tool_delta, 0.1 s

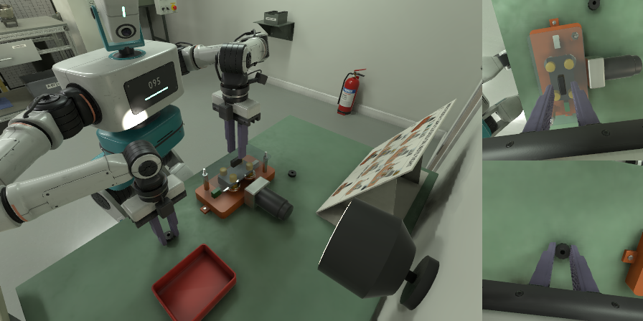R -196 557 367, 0 100 0, 69 0 73, 26. L -17 427 562, 0 100 0, 72 0 -69, 32. Base. Camera 575, -1 64 77, 100 1 0

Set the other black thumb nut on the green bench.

R500500501500500500490 B500500500
